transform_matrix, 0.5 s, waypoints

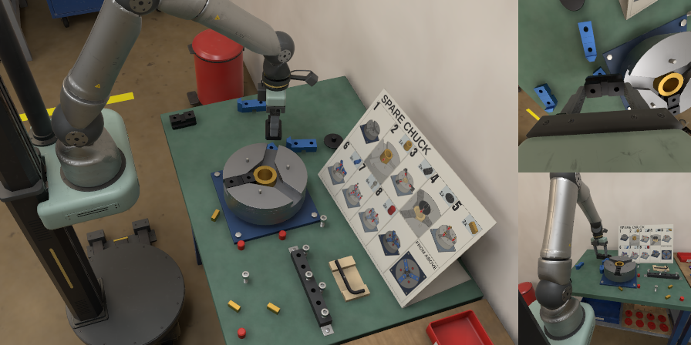R 515 -42 128, -4 -9 -100, -32 -94 9, 72. Base. Camera 156 -967 1140, 21 59 -78, 95 -31 1
matrix: 0.947 -0.320 -0.037 0.515 -0.322 -0.943 -0.087 -0.042 -0.007 0.094 -0.996 0.128; gripper: 0.072
base: 0.000 0.000 0.000

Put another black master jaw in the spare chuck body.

matrix: 0.904 -0.425 -0.042 0.520 -0.427 -0.899 -0.093 -0.046 0.002 0.102 -0.995 0.109; gripper: 0.062
